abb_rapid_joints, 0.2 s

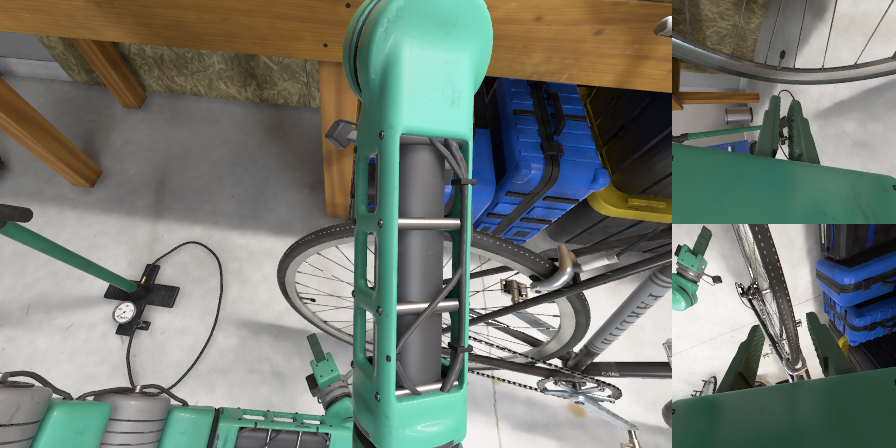R joints -41 28 78 13 107 148 36, 479 115 718, 20 -9 -98, 86 50 13, 55. L joints -54 -21 32 57 75 135 163, 288 158 292, 36 84 -41, -18 -37 -91, 12. Torso joints 49. Base. Camera 247 42 1092, 34 30 -89, 66 -75 0
T_ROB_R: MoveAbsJ [-40.8,27.9,77.7,13.0,107.5,148.2,35.5], vmax, fine, tool0;
T_ROB_R: g_MoveTo 55.0;
T_ROB_L: MoveAbsJ [-54.4,-20.9,31.9,57.1,75.0,135.3,162.6], vmax, fine, tool0;
T_ROB_L: g_MoveTo 11.6;
Set_torso [48.6];
Set_base [0.0,0.0,0.0];

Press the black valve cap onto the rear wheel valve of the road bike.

T_ROB_R: MoveAbsJ [-40.9,28.9,78.1,11.9,106.7,149.1,34.9], vmax, fine, tool0;
T_ROB_L: MoveAbsJ [-55.6,-21.4,32.4,57.1,74.2,137.6,161.7], vmax, fine, tool0;
